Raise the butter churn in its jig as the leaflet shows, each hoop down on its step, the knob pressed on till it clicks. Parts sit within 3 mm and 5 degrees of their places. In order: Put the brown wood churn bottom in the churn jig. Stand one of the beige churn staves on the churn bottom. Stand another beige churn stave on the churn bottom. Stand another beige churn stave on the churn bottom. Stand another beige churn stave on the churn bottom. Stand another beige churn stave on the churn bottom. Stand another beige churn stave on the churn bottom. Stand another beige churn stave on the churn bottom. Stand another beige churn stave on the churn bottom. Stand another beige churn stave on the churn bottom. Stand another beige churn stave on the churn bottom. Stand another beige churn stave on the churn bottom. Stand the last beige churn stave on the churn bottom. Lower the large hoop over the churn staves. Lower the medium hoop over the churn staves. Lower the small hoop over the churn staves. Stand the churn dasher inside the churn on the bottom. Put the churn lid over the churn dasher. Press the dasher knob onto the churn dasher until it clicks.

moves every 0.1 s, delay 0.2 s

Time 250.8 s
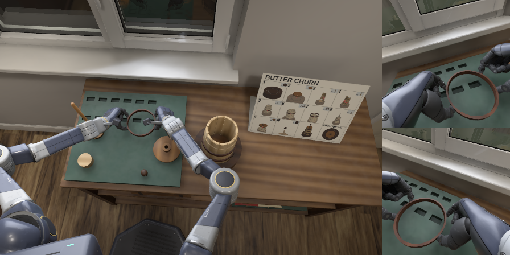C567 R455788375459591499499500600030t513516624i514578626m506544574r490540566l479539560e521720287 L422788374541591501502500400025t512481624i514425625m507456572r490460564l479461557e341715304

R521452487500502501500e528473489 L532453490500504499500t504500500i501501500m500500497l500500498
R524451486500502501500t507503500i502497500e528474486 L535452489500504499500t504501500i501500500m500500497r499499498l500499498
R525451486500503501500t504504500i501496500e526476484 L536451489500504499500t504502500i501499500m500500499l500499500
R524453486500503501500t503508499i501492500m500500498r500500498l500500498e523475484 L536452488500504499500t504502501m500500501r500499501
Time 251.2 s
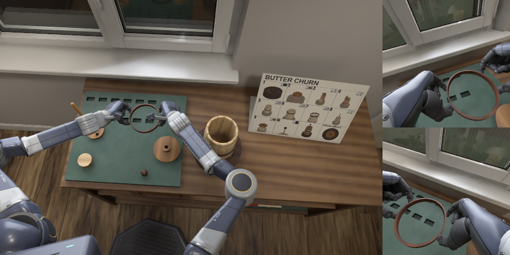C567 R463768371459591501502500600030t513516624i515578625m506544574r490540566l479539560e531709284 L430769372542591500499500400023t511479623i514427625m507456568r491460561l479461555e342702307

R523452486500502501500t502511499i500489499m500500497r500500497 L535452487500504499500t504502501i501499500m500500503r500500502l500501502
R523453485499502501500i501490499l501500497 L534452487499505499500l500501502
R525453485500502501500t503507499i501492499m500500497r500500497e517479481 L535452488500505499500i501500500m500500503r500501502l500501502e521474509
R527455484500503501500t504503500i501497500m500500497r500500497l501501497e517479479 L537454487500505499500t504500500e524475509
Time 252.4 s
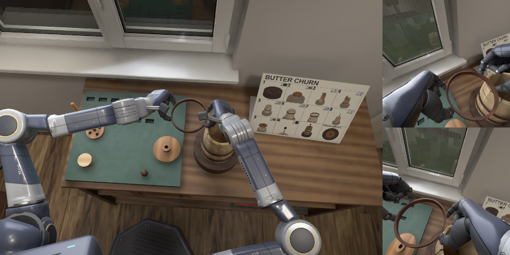C567 R512727351459591510522500598026t511518624i514576625m506544569r490541562l479540556e560688250 L481727357541591492480500402029t511484624i514423625m507456572r490459564l479461558e374678320

R543500477500504500500l500500501e508509470 L553501481500507499500m500500498r500500498e548506502
R538502480500504500500e505508475 L547503483500506499500
R523509487m500500501r500500501l501499501e503509484 L531508488
R507513494 L514512493t504498500
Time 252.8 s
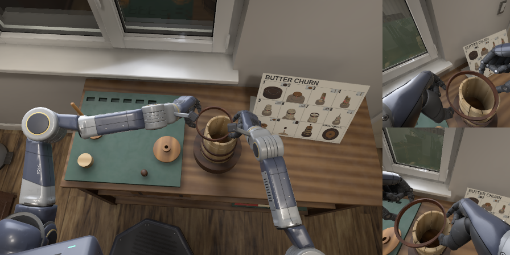C567 R533728341460591513530500595027t512518624i514577625m506544572r490540564l478540557e565691235 L503728351540591488472500404029t511483624i514423625m507456571r490459563l478461557e393680322

R497509499 L505508496i501502500m500500501r500500501
R494503500 L502502497500501499500t504499501
R495500500500500501500i501499500 L502499496
L502498495i501501501r500500501l501500501
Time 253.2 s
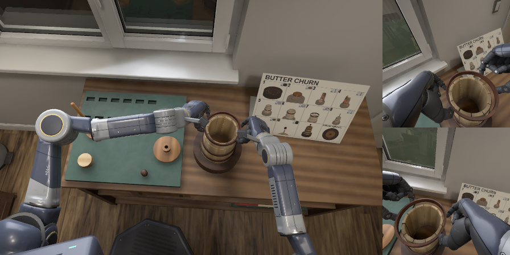C567 R539732339461591513531500595028t512517624i514577625m506543572r490540565l479539558e566694230 L508732349539591487470500405029t511484624i514423625m507456571r490459563l478461557e400683322

R496499499 Lm500500501
L502498496
hold
hold
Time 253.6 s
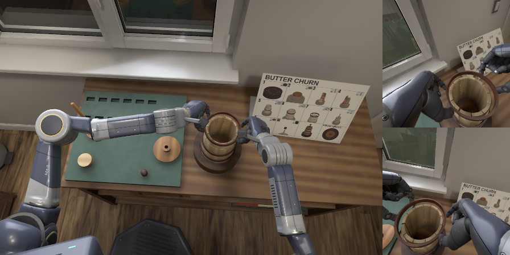C567 R539732339460591513532500595028t512517624i514577625m506544572r490540565l479539558e566694230 L508732349539591487470500405029t511484624i514423626m507457572r490459564l479461558e400683322

R495501500 L502501497
R495503501 L503503497r500500501
R496505501 L503505497
R495506501 L502505496
R495506500 L502506496m500500501
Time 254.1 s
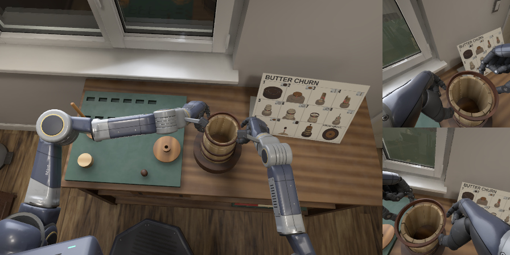C567 R539733339460591513532500595028t512517624i514577625m506544572r490540565l479539558e566695230 L508734349539591487470500405029t511484624i514423626m507457572r490459564l479461558e401684322

R494506500 L501506496
R494508499 L502508495
R494511499 L502510495
R495512500 L502511496
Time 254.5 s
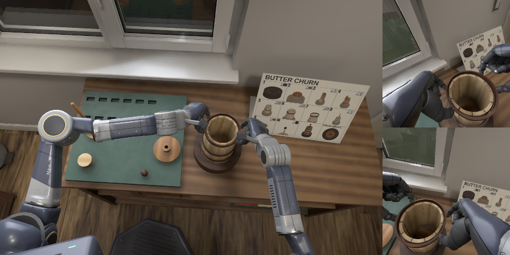C567 R539736339460591513532500595028t512517624i514577625m506544572r490540565l479539558e566697230 L508737349540591488470500405029t511484624i514422626m507457573r490459565l479461558e401685322

R494511500 L502511496e503504500
R494511500e500502502 L502510496
R495510500e500503503 L502509496e502504500
R495508500 L502509496
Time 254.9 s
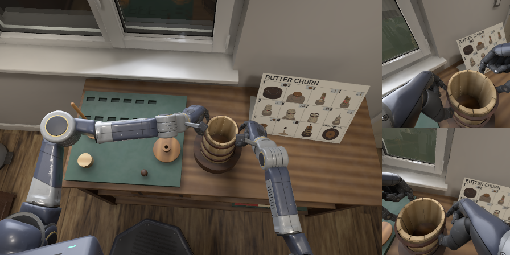C567 R539742339460591513532500595028t512517624i514577625m506544572r490540565l479539558e566700230 L508742349539591487470500405029t511484624i514422626m507457573r490459565l479461558e401688323

R494508500 L503507496
L502506496
R495503500
R495501500500499500500t503502500i501497500 L502501496
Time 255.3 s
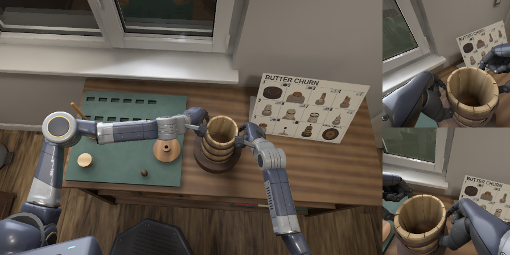C567 R539745339460591513532500595029t512517624i514578625m506544572r490540565l479539558e566701230 L508746349540591488470500405030t511484624i513422626m507457573r490459565l479461558e401689323

Rt503503500i501496500m500500499r500500499l500501499
Rt503504500r500500498
Ri502495500m500500498l500501498
Ri502496500m500500498
R497500499 L500500497
R500500498t503502500 L497500498
